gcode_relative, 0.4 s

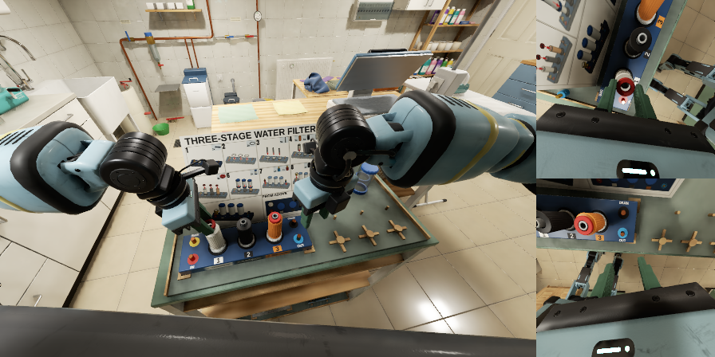R 379 -89 1048, 0 0 -100, 51 -86 0, 42. L 368 161 1019, 10 -24 -97, -93 -37 0, 31. Base. Head 3 45. Camera 151 4 1394, 71 4 -71, 5 -100 0

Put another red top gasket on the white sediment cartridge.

T2 G91 G1 X0.1 Y-1.1 Z-5.5 A0.0 B0.0 C0.0 S20.9
